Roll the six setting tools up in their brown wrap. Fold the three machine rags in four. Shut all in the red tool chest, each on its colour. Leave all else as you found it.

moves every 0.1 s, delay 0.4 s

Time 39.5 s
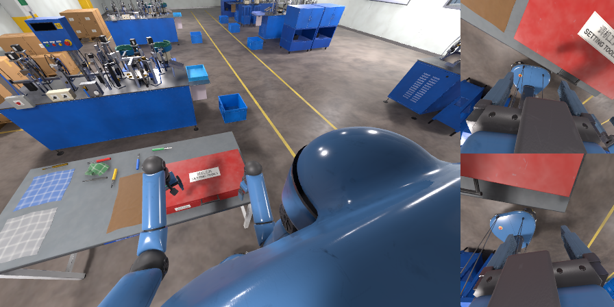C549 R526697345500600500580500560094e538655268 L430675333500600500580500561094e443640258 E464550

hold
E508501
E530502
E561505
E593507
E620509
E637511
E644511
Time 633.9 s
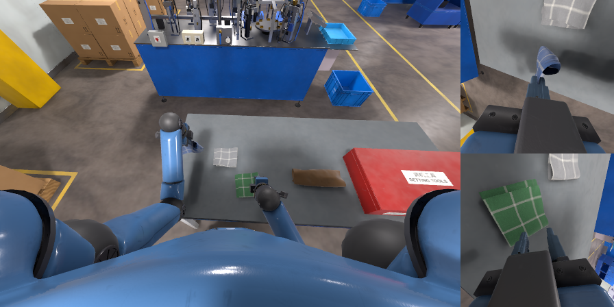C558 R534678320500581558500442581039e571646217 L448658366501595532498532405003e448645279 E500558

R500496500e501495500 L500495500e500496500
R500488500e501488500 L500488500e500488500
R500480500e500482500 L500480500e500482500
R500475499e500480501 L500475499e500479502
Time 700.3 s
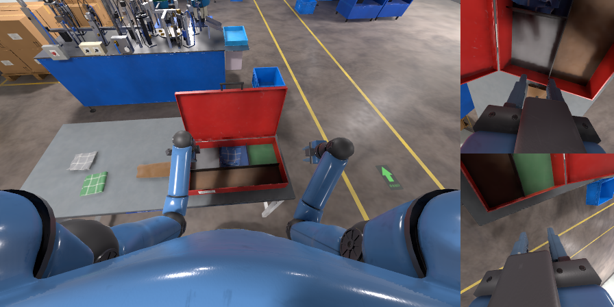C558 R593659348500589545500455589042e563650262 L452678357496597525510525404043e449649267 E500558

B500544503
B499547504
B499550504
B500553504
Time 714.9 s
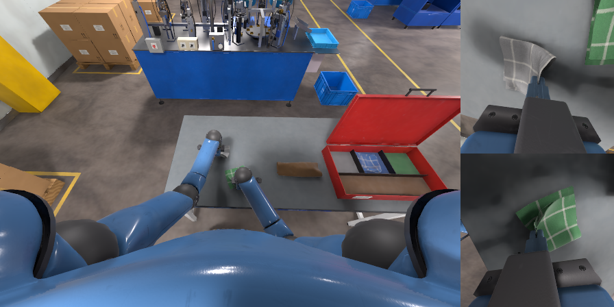C558 R514711332497597524489476596003e555652248 L482707376501599517496517401003e460639290 E500558

hold
R500499499498500500514
R500498498497500500527
R500498498496500499500
R501497497495500499540
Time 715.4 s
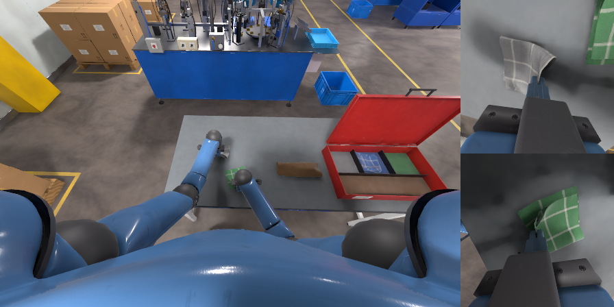C558 R514712331497597524489475596003e555652247 L482707376501599516496517401003e460639289 E500558

R501497497494500499540
R500498497495500500535
R500498498497500500500
R501499499498500499500
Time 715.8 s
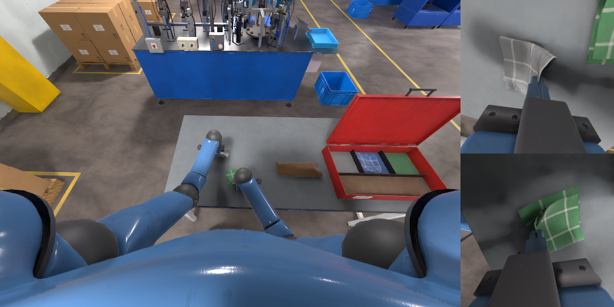C558 R514712330498598520489480597003e554652248 L482707376501599516496517401003e460639289 E500558

hold
R500500499499500500500
hold
hold
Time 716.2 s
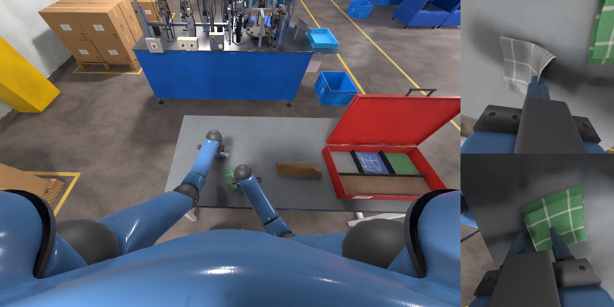C558 R514711329498599513489486598052e553652250 L482707376501599516496516401003e460639289 E500558

R500501500500498500503
R501503500500497500500
R502505499500496500500
R502506498499495500496
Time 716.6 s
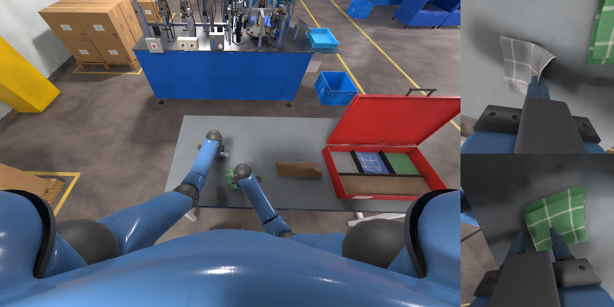C558 R515710329499599512489488599052e553652251 L482707376501599516496517401003e460639289 E500558

R501506499499495500500
R501505500500495500500
R501504499500496500500
R501502499
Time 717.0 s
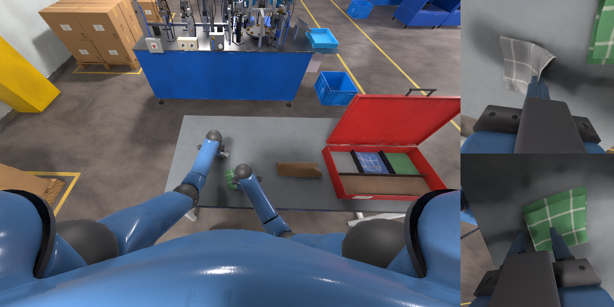C558 R515712328498599512485488598056e553652251 L482707376501599516496517401003e460639289 E500558

R501501499500499500500
hold
hold
hold
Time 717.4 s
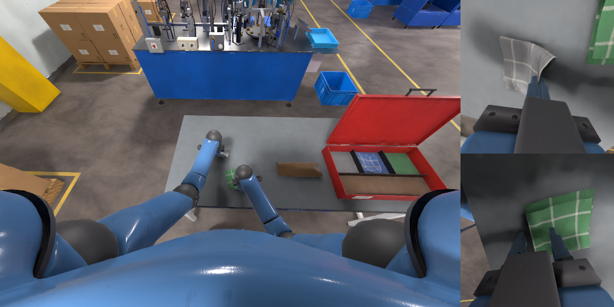C558 R516714328498599511478489597049e553652251 L482707376501599516496517401003e460639289 E500558

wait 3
R499501500
R499502500
R500502500
R500502500
R500502500
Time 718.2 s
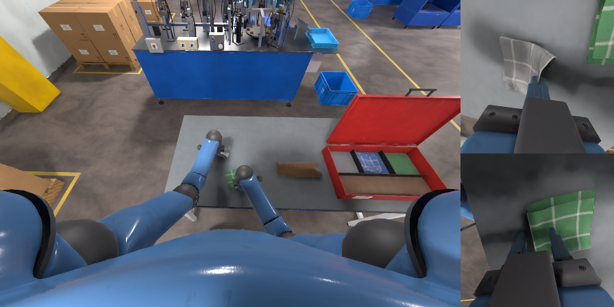C558 R516715328498599511477489597048e553652251 L482707376501599516496517401003e460639289 E500558

R500502500
R500502500
R500502501500500500494
R500503502
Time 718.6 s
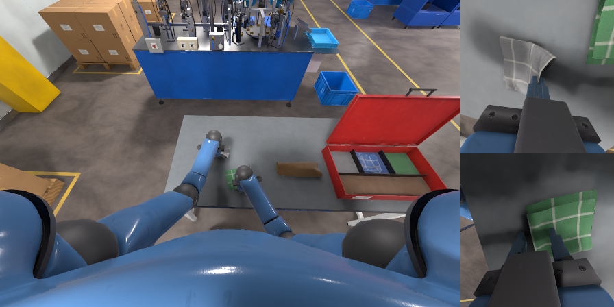C558 R516716328498599511477489597048e553652251 L482707376501599516496517401003e460639289 E500558

R500502503500500500489
R499502505
R499501505501500500494
R499501505
